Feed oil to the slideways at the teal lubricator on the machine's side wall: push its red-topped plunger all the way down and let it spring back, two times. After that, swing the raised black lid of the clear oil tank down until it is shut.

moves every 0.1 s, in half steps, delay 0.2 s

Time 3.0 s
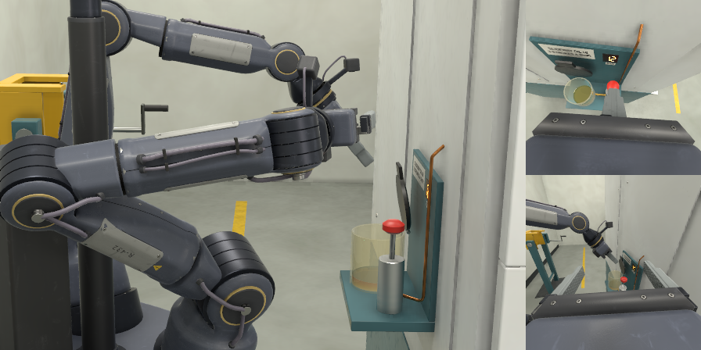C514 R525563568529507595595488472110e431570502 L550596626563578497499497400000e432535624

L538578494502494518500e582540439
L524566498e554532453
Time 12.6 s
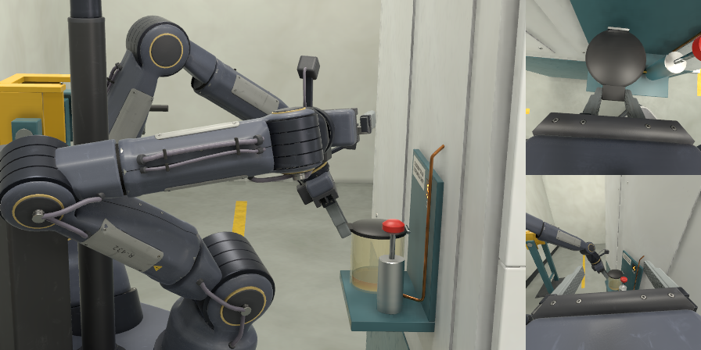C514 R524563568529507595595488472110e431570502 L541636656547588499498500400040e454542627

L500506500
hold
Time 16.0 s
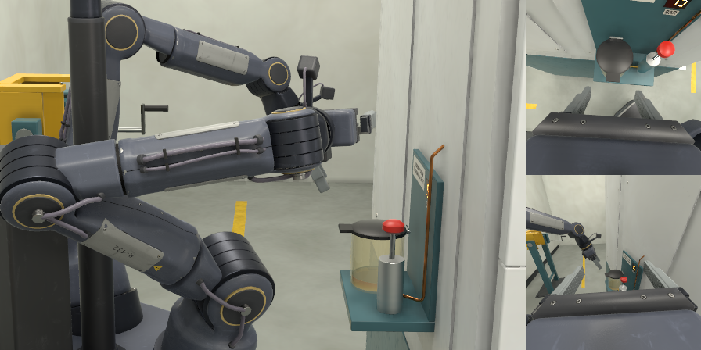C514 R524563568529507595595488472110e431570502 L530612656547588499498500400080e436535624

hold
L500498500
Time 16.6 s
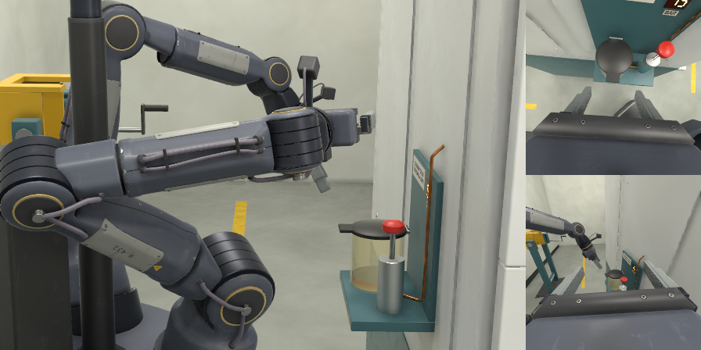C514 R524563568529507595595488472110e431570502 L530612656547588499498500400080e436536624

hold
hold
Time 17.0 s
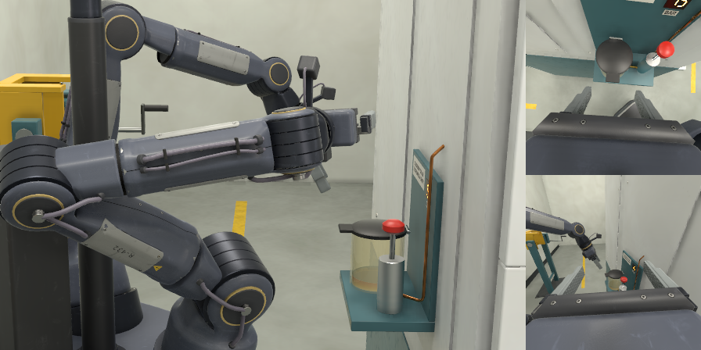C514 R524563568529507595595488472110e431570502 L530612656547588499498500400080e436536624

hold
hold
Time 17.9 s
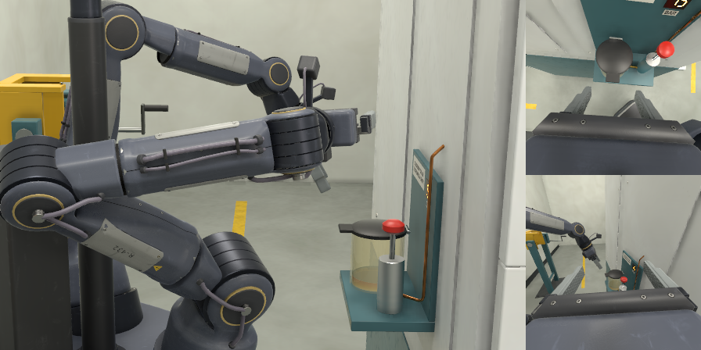C514 R524563568529507595595488472110e431570502 L530612656547588499498500400080e436536624

done
